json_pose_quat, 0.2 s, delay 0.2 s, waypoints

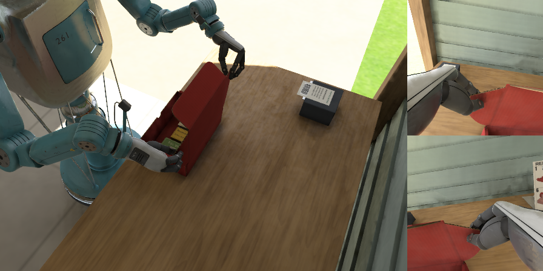R 593 -194 976, 28 69 -67, 91 -41 -4, 0, tips 15 40 124, 22 51 124, 5 55 125. L 603 138 974, 24 -70 -67, -93 -35 4, 0, tips 14 -37 124, 21 -48 125, 4 -52 124. Base. Camera 854 -567 1689, -26 52 -81, 90 43 0
{"right": {"position": [0.593, -0.194, 0.976], "rotation": [0.234, -0.772, -0.489, -0.330], "gripper": 0.000, "thumb": [0.015, 0.040, 0.124], "index": [0.022, 0.051, 0.124], "middle": [0.005, 0.055, 0.125]}, "left": {"position": [0.603, 0.138, 0.974], "rotation": [0.244, 0.756, -0.513, 0.325], "gripper": 0.000, "thumb": [0.014, -0.037, 0.124], "index": [0.021, -0.048, 0.125], "middle": [0.004, -0.052, 0.124]}, "base": [0.000, 0.000, 0.000]}

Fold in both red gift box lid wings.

{"right": {"position": [0.587, -0.189, 0.977], "rotation": [0.230, -0.790, -0.459, -0.336], "thumb": [0.017, 0.060, 0.115], "index": [0.020, 0.039, 0.118], "middle": [0.004, 0.047, 0.121]}, "left": {"position": [0.596, 0.132, 0.975], "rotation": [0.239, 0.777, -0.480, 0.330], "thumb": [0.018, -0.061, 0.114], "index": [0.019, -0.033, 0.119], "middle": [0.004, -0.046, 0.122]}}
